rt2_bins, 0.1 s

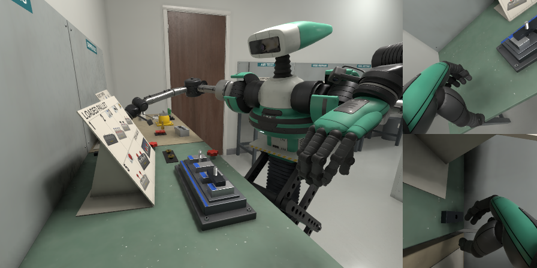R 622 -501 57, 37 -45 -81, 83 55 8, 36, tips 15 22 124, 23 72 126, 6 72 125, -10 40 66, -22 39 59. L 439 345 171, 0 0 -100, -94 35 0, 72, tips 15 -3 125, 21 -90 125, 4 -91 126, -13 -91 122, -28 -92 108. Base. Camera 825 486 335, -58 -77 -26, -80 60 0

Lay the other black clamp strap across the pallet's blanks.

0 129 128 125 128 128 128 161 128 128 128 128 128 128 128 128 128 128 128 128 128 128 128 128 128 128 128 128 128 64 128 128 128 128 128 128 128 128 128 128 128 128 128 128 128 128 128 128
